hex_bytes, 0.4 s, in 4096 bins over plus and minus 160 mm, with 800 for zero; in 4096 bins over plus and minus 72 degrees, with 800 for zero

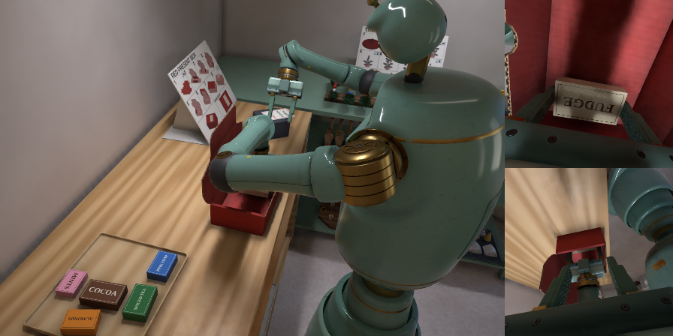R 121 596 1174, -15 82 -55, 97 1 -25, 55. L 51 768 1023, 1 100 0, -96 1 29, 95. Base. Camera 1597, 3 56 83, 100 -5 0

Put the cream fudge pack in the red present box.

8008008008008008007F68037F8841800800800025800800800
